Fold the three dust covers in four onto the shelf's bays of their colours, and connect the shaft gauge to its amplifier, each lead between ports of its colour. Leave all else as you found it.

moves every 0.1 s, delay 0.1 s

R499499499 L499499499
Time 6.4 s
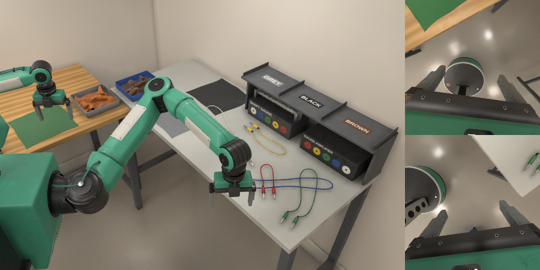C540 R521724430500600501600500506110e464666501 L349720540500600501600500506110e263678507

B502500498
B507501492
B514501484
B522502476
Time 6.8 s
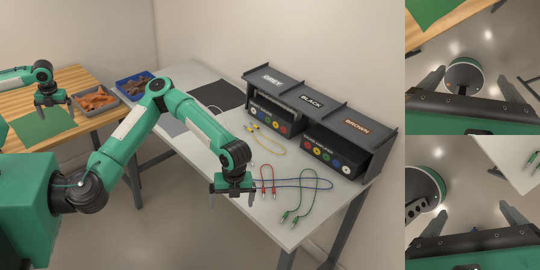C540 R521724429499600501600500504110e465666501 L351720541500600501600500505110e264678509

B528502469
B535502460
B541502453
B547503448
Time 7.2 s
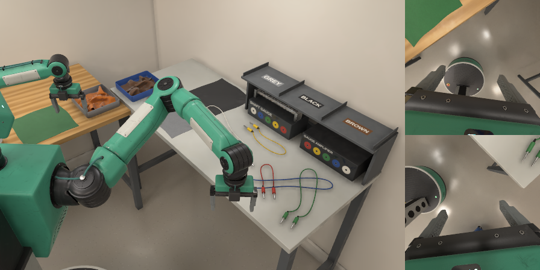C540 R522724425500600501600500494110e472666502 L364720554500600501600500495110e273678528

B551503443
B555503438
B558502434
B562502430
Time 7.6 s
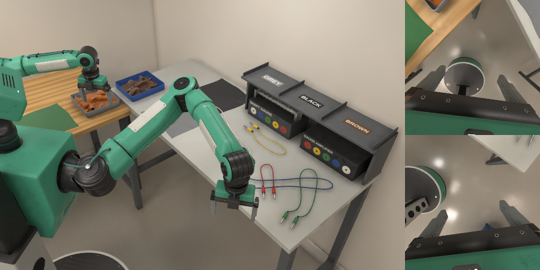C540 R522724418500600501597500477110e486666502 L388720572500600500597500478110e293678561

B564502429
B564503428
B564502428
B563502429
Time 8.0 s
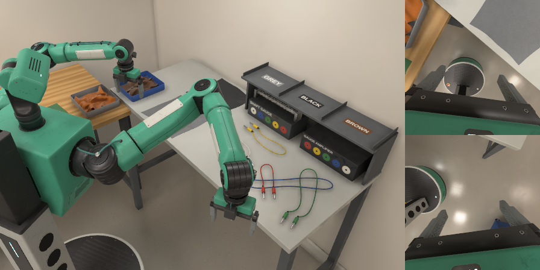C540 R521724409500600501590500457110e503666499 L422720588500600500591500458110e326678596

B561502431
B559503433
B556503437
B551502443
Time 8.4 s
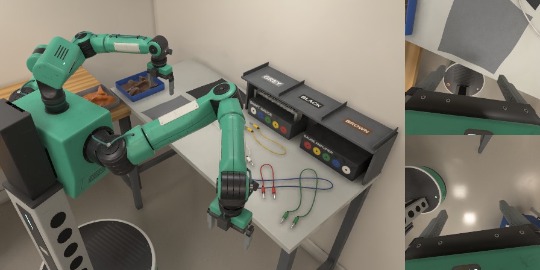C540 R518724401500600501580501440110e519666492 L457720595500600500580500440110e366678624

B547502447
B540502454
B535502460
B529502468
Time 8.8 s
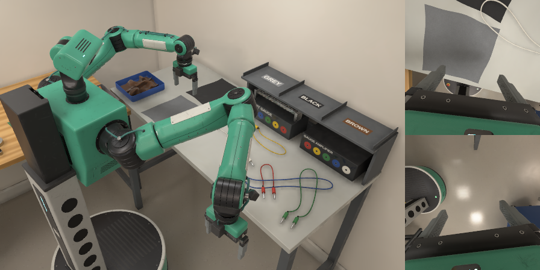C540 R515724395500600501570501429110e529666485 L483720596500600500571500429110e399678639

B522502476
B514502484
B507501492
hold
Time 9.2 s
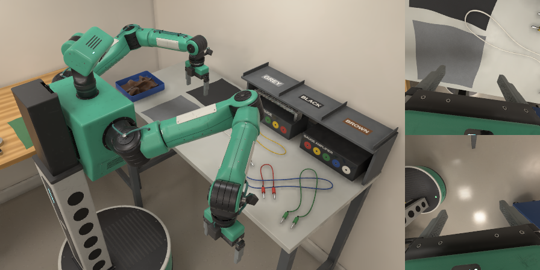C540 R513724393500600501566501425110e534666481 L495720596500600500566500425110e415678644

hold
hold
hold
hold
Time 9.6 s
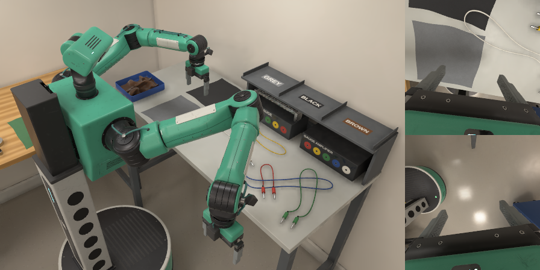C540 R513724393500600501566500425110e534666481 L495720596500600501566500425110e416678645

hold
hold
L496499502500503500500
L493500504500506500494
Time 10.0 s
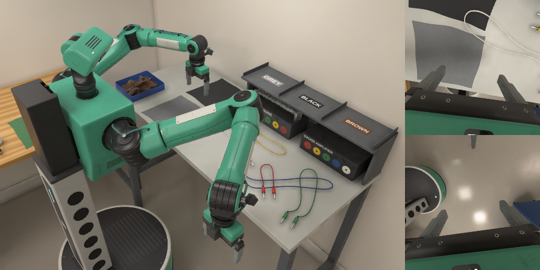C540 R513724393500600501566500425110e534666481 L495720596500600500566500424110e416678645

L489502507500510500500
L486502509500513500490
L484502510500516500500
L483503510500517500496
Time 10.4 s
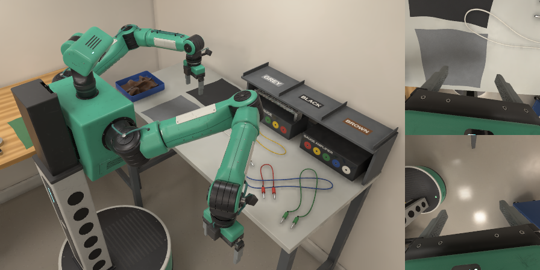C540 R513724393500600501566501425110e534666481 L490721599500600501553500415099e413679647

L482503510500517500500
L482502511500517500495
L483502511500517500500
L483503510500517500495e485505509
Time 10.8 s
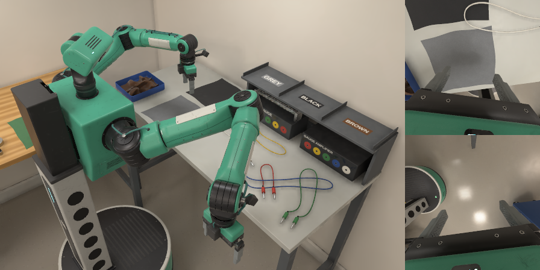C540 R513724393500600501566501425110e534666481 L483722603500600501529501404090e406682652

L483503511500517500500e484504509
L483503511500517500495e483504509
L482503511500517500500
L482503511500517500495
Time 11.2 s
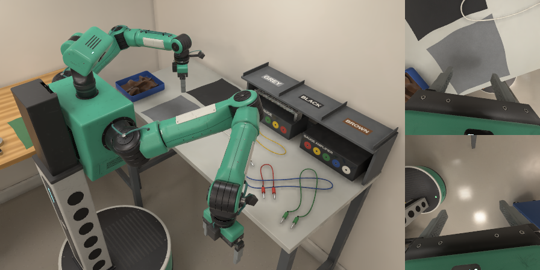C540 R513724393500600501566501425110e534666481 L477724608501600501504501400080e399683656

L483502511500517500500
L483502511500518500496
L483503511500517500500
L482503510500517500495
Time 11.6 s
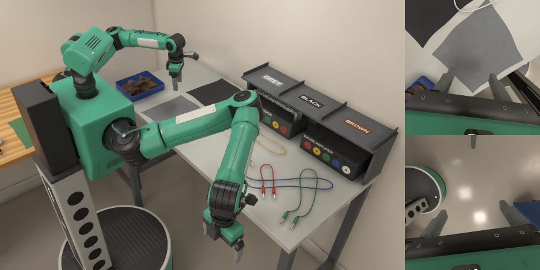C540 R513724393500600501566501425110e534666481 L470725613501600500478501402071e392686659

L482503510500517501500
L482503511500517501495
L483503511500517500500
L483502511500517500495e482504505
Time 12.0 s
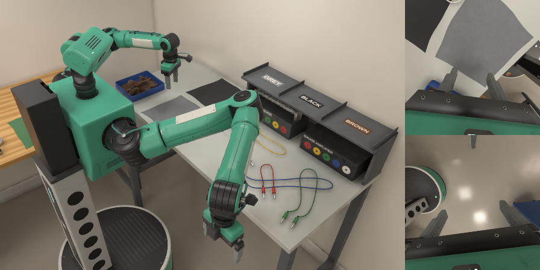C540 R513724393500600501566501425110e534666481 L463727617500600500455500411061e384689662

L483502511500517500500e482501504
L483503511500517500496
L483503510500517500500
L484503510500515500500
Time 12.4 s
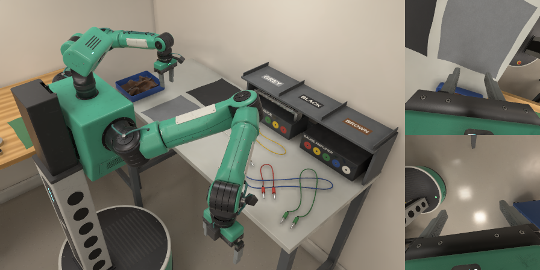C540 R513724393500600501566501425110e534666481 L456728622500600500434500425052e376690664

L488502507500512500500
L492500505500508500500
L496499502
L498500500500501500500
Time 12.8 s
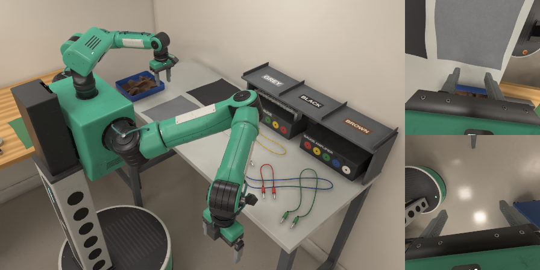C540 R513724393500600501566500425110e534666481 L452729624500600500423500436052e370692665

hold
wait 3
L498498500
hold
hold
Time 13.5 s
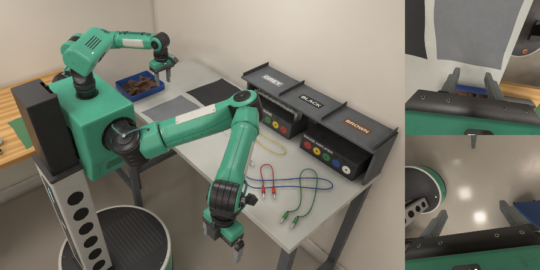C540 R513724393500600501566500425110e534666481 L452729624500600500423500436052e370692665

L498499500
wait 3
R498497498499500500500
R496494495497501501500
R494491491495501502500
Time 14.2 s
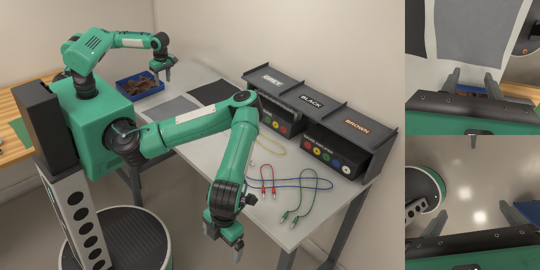C540 R513723393500600500566500425110e534666481 L452729624500600500423500436052e370692665

R493487488493502503500
R491482485491502504500
R490477483489503505500
R488473481486503506500
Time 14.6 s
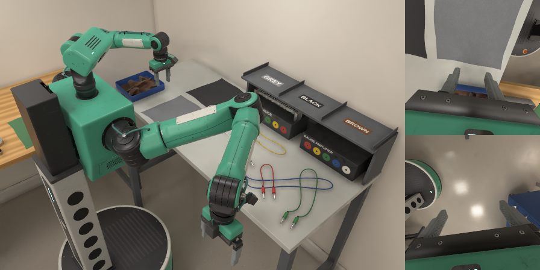C540 R510718388496599491564495423110e535669482 L452729624500600500423500436052e370692665

R487467479484503506500
R487460479482504507500e506522503
R487453480480504508500
R488446482477504509500
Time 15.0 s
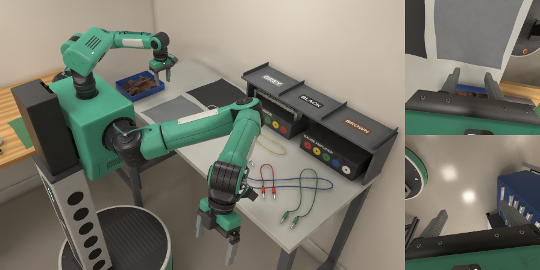C540 R506705379486594469561484422110e537675482 L452729624500600500423500436052e370692665

R488439486476505510500
R490431492473505511500
R494425499471504511500e504532501
R498417508469504511500e504536500
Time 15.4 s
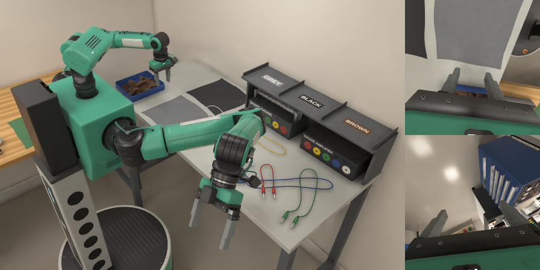C540 R501680373471575441559466427110e539684483 L452729624500600500423500436052e370692665

R502414518467504512500
R507412529466504513500
R512414541465504513500e501539492
R514422549465505513500e500542485
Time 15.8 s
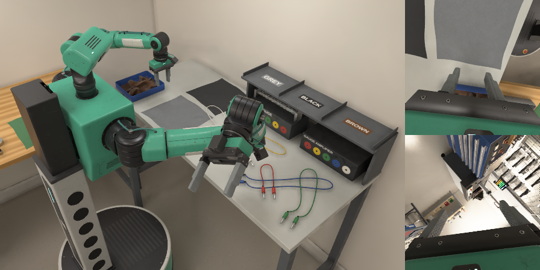C540 R502645380457535417563446445110e540697482 L452729624500600500423500436052e370692665

R515435551467506513500e498542479
R513448549471508513500e496539471
R508462543474509511500e494538460
R501473535477511510500e492533453
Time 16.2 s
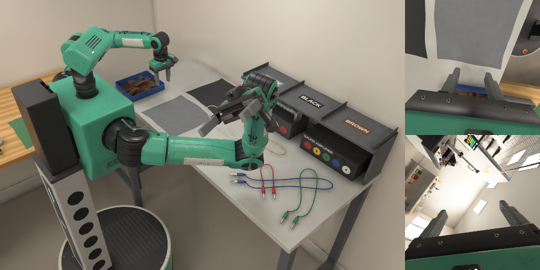C540 R509617401448486416570437467110e539713474 L452729624500600500423500436052e370691665

R494479528479513508500e489527445
R488482523481514506500e485521437 L499499500
R483484522482515504500e482512436
R480484524483515503500e479505437
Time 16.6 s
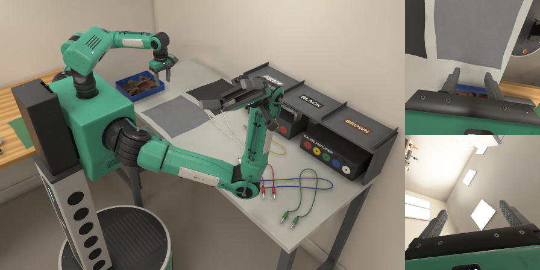C540 R508608414438456435573437474110e535724451 L452729624500600500423500436052e370692665

R480485526483513502500e477498439
R481486527484512501500e476492443
R481488525486511500500e476487449
R480491520490510499500e476484455
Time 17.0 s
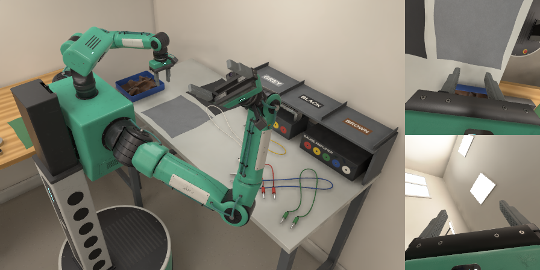C540 R501602424430441461570433475110e526724426 L452729624500600500423500436052e370692665

R479494515493507498500e477482461
R478495510496505496500e479480466
R477496505499504495500e483479474
R476496502501502494500e485477478
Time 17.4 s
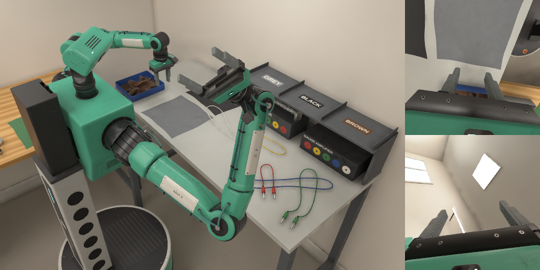C540 R493600431425439476566429476110e516717409 L452729624500600500423500436052e370692665

R476497502502501494500e487477482
R477496503502499494500e488474484
R478495506502498494500e490474487
R479495508502497494500e492472490 Le501501500
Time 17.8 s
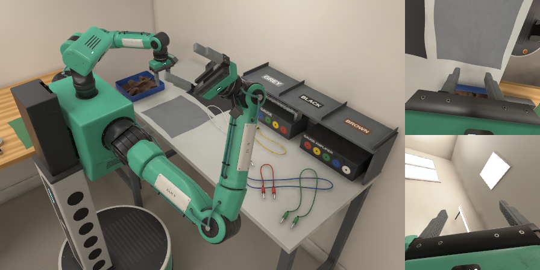C540 R484599432419446476559424473110e510707401 L452729624500600500423500436052e370692665

R480495510502496494500
R483495512501494495500
R485494513501493495500
R488495514502493496500e501472503
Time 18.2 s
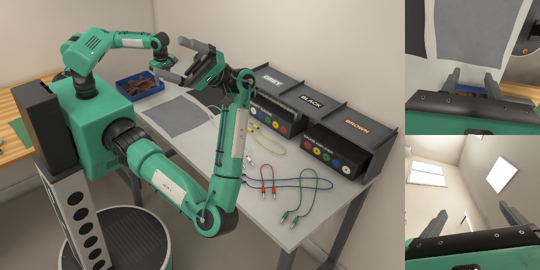C540 R477597435417453470555420474110e508696398 L452729624500600500423500436052e370692665

R490496514502492497500e504474507
R492497516502490498500e507474511
R494497516502489498500e508474513
R497498514502489499500e508478513
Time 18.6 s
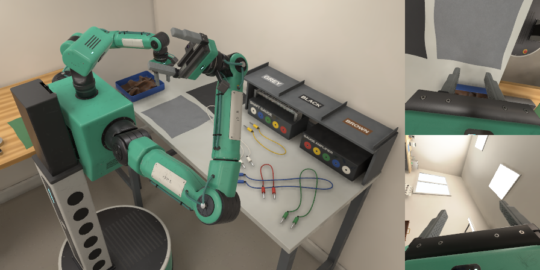C540 R473595441419457459554418479110e509685400 L452729624500600500423500436052e370692665

R499499513502489500500e510481516
R501499513502489501500e512483519
R504500514502489502500e512485519
R506501513503489503500e512487519
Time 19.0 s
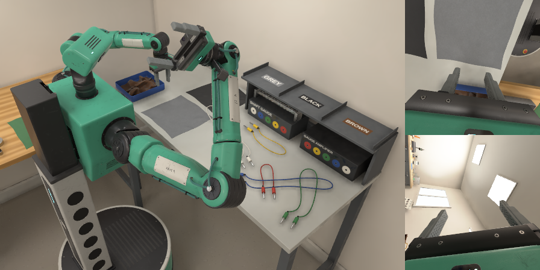C540 R473595447427459446556419485110e513677407 L452729624500600500423500436052e370692665

R507502512503489503500e512489519
R508502511503489504500e513492520
R509503510503489504500e513494520
R510503510502490504500e512496520
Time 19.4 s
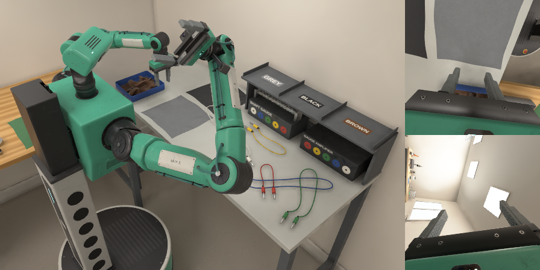C540 R477596452439458433562422492110e518672415 L452729624500600500423500436052e370692665

R511503510502490505500e512497520
R511504509503490505500e512499519
R511505508503491505500e511500518
R511505507502492505500e510502517
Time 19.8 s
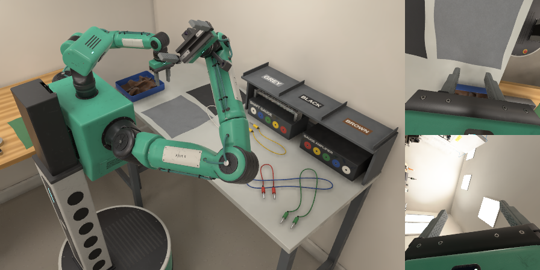C540 R482597456452457423568427499110e523671422 L452729624500600500423500436052e370692665

R511504507502493506500e509502516
R510505506502493505500e508502515
R509505506502493504500e508503514
R508504505502494504500e507502513
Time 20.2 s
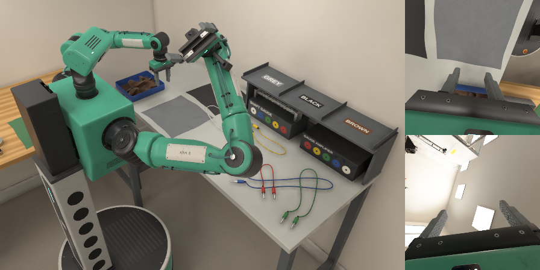C540 R487600459464456418573432505110e527672429 L452729624500600500423500436052e370692665

R507504504502496504500e506503511
R506503503501496504500e505503509
R505502503501497503500e504502508
R503502502501498502500e503502507
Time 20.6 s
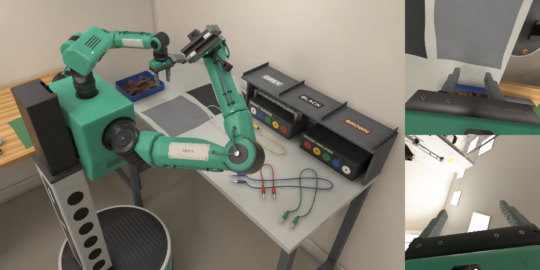C540 R491602461473456414577437509110e529673433 L452729624500600500423500436052e370692665

R502502501501498501500
hold
hold
R498499500500500500500
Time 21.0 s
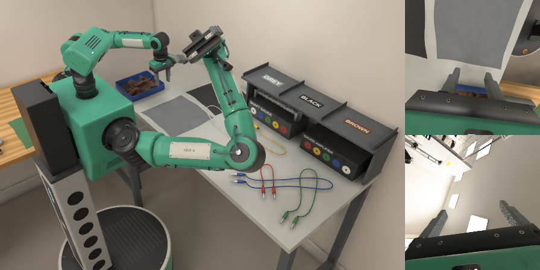C540 R493602462477456413578438510110e530674435 L452729624500600500423500436052e370692665

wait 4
R498499499
R497499498
hold
hold
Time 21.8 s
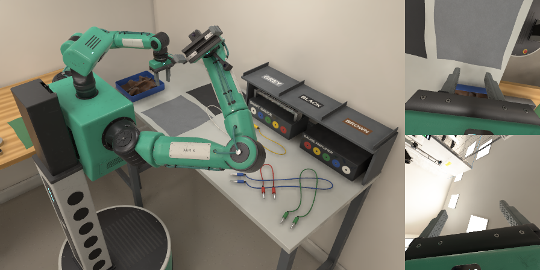C540 R492602462477456413578438510110e530674435 L452729624500600500423500436052e370692665

R498499500
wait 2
R498498500
R497497500499501500500
R495495500498503500500
R494494499497504500500
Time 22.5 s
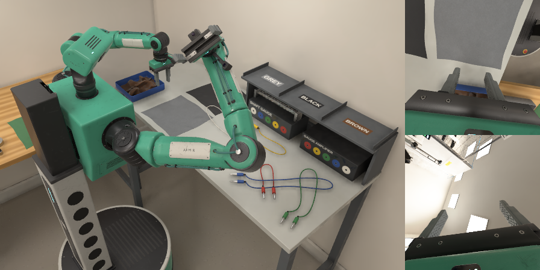C540 R492602462476456413578438510110e530673435 L452729624500600500423500436052e370692665

R493492499495504500500
R492491500494505500500e495499488
R491490500494507500500e493497486
R491489500494508500500e493498486
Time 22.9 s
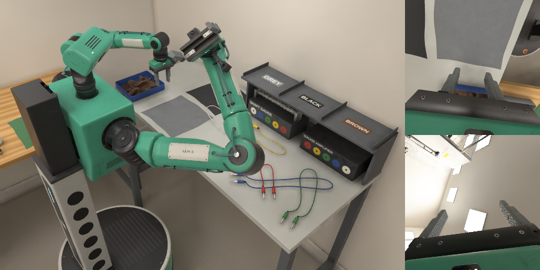C540 R490599462471450418579439509110e528673431 L452729624500600500423500436052e370692665

R491488501493508500500e493499486
R491486502492509501500e492499485
R492486502491510502500e490501481
R493487502490511502500e489503481
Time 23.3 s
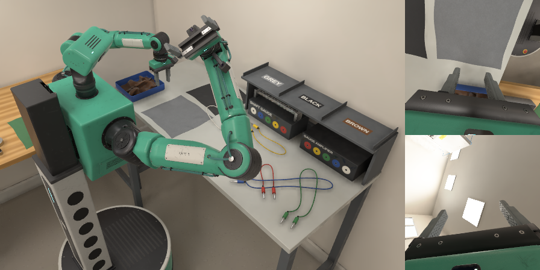C540 R487594463462443427580440505110e525672425 L452729624500600500423500436052e370692665

R494487502490512502500e489505480
R497487503490513503500e489506480
R500488503489513505500e488508480
R503489503489513506500e487510478
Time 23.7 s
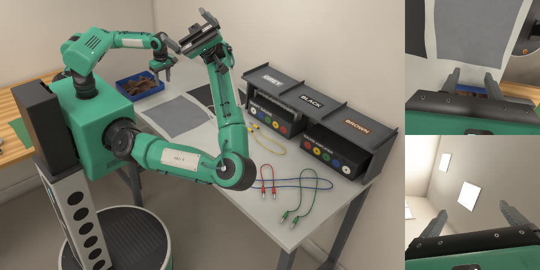C540 R485589464453432444583444499110e520674417 L452729624500600500423500436052e370692665

R507490502489513507500e486512478
R511491502489512508500e488515481
R515493502489512509500e488519480
R519496502488512510500e488521482
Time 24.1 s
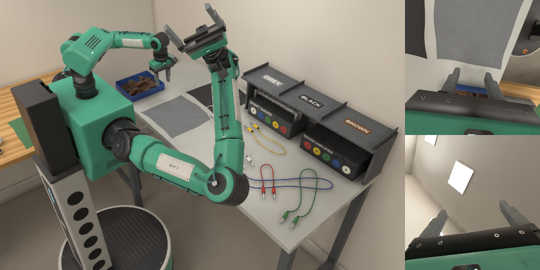C540 R489585465452420464587452491110e515679407 L452729624500600500423500436052e370692665

R524499501488511511500e489524484
R528502501489510512500e491526487
R531504502489509513500
R534508504488507514500
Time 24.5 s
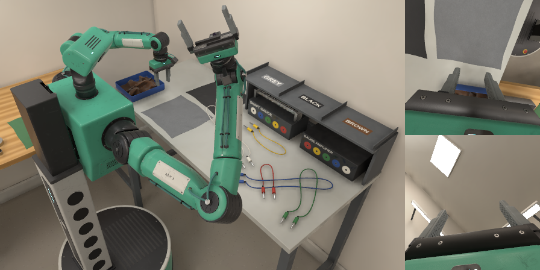C540 R499585466462409485592464484110e510689400 L452729624500600500423500436052e370692665

R537512505488505515500
R539516508488503515500e498534499 Le501501500
R539519512488501515500e502537504
R541523518487499516500e505539509
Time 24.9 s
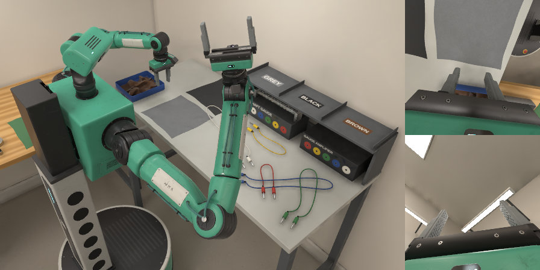C540 R515589468481402503596481481110e508702398 L452729624500600500423500436052e370692665

R539527524487497516500e506538511
R533527529487495514500e508533515
R527528535486492513500e511533521
R522528542486490512500e513529524
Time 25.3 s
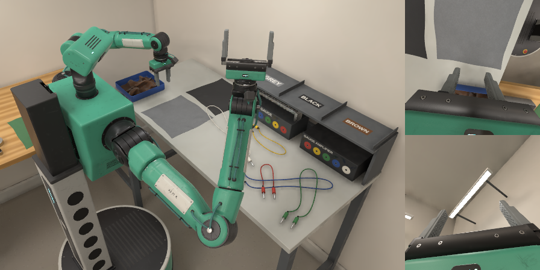C540 R531600478502402521599499487110e510718403 L452729624500600500423500436052e370692665

R515528549485488510500e515526528
R506527556484486508500e517522532
R497526561483485506500e518519534
R488525565482484505500e519515537
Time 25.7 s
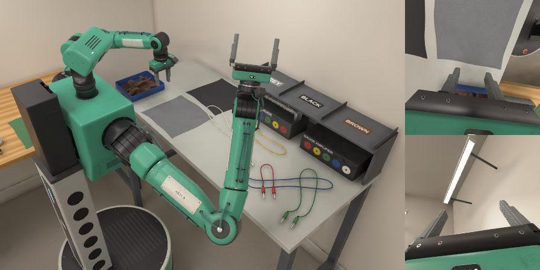C540 R539612499511410543599513503110e516729414 L452729624500600500423500436052e370692665

R481525570481484503500e521512541
R473527575479483500500e521508545
R466531579477482498500e521504548
R463539584473483496500e520500549
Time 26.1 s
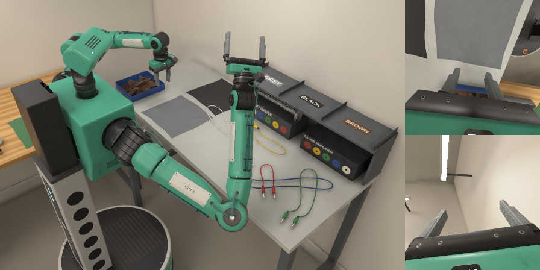C540 R531623528500426567596520522110e525734431 L452729624500600500423500436052e370692665

R457547585470483493500e519496551
R454555582469484490500e516493550
R453562576468485488500
R452565566468486486500
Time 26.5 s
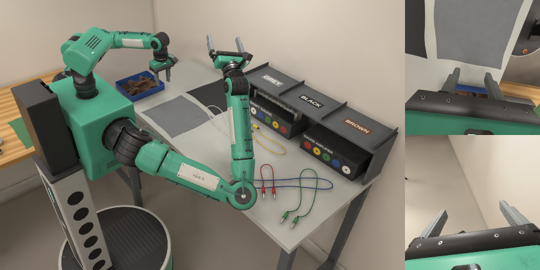C540 R514642564476459588591522535110e532732451 L452729624500600500423500436052e370692665

R452568556468486484500
R454567545469486483500
R458566534470487482500e507476540
R462565524471488481500e506473535
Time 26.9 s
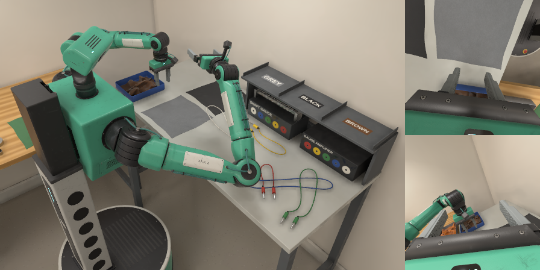C540 R494670588454508588588520544110e537726470 L452729625500600500423500436052e370692665

R469562515472489480500e504473534
R475558508474489480500e501474535
R481553502475490480500e500475531
R488547497477492480500e499474527
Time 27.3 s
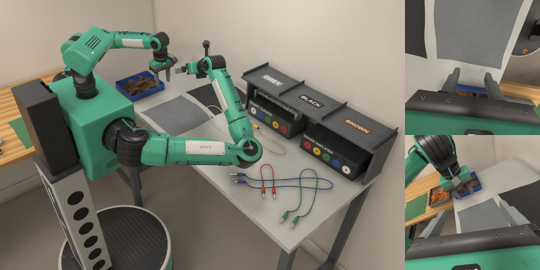C540 R481697596450555567584514552110e538715484 L452729625500600500423500436052e370692665

R493542493478492480500e498474526
R498536490479493482500e497475523
R501531488480494483500e496479522
R504525488483495483500e495479521
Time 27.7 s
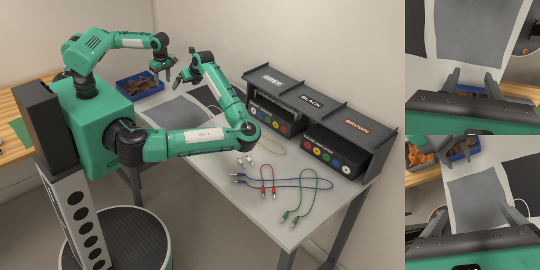C540 R478716594464585539581507558110e537704495 L451729625500600500423500436052e370692665

R507521488484496484500e495481518
R508516488486496486500e495482515
R508513489488497488500e495486514
R508509490489498490500e496488511
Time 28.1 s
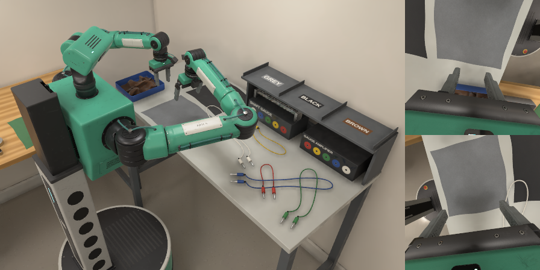C540 R481725590484597516579503561110e536696502 L451729625500600500423500436052e370692665

R507505491491498491500e496489510
R506505492493498493500e497490506
R505502494495499495500e498493504
R503501496497500497500
